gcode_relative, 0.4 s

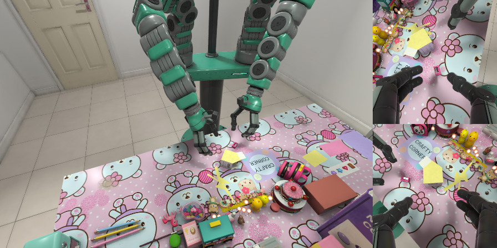R 688 -95 99, 21 42 -88, 90 -44 0, 82, tips 0 -50 146, 12 49 146, -12 49 147. L 616 31 79, 43 -34 -84, -82 -53 -21, 44, tips 0 31 146, 12 -30 147, -12 -30 147. Camera 1122 -172 604, -73 -2 -68, 3 100 -5

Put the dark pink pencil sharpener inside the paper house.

T1 G91 G1 X0.0 Y-0.1 Z0.0 A0.0 B0.0 C0.0 S82.3
T2 G91 G1 X8.5 Y-9.6 Z-34.9 A0.0 B0.0 C0.0 S34.9
T2 M100 (thumb) 0.0 -6.5 -0.7
T2 M100 (index) 0.0 4.3 -1.5
T2 M100 (middle) 0.0 4.3 -1.5
